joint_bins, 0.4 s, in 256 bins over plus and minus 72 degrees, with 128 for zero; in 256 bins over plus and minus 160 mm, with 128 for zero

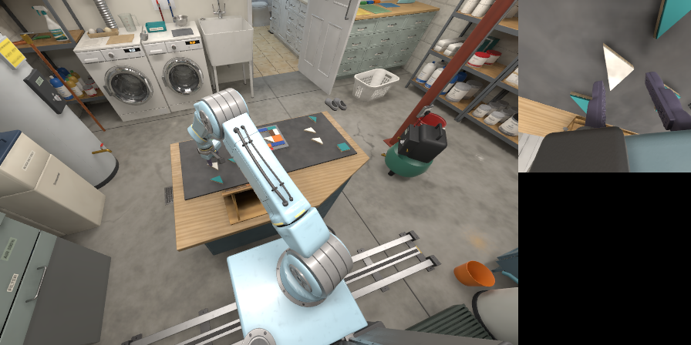R joints -19 57 0 82 -12 48 -39, 630 193 56, 0 0 -100, 70 -71 0, 45. Torso joints 595. Base. Camera 10 161 744, 57 -19 -80, -32 -95 0

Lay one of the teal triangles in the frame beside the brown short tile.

128 128 128 128 128 128 128 160 128 127 56 128
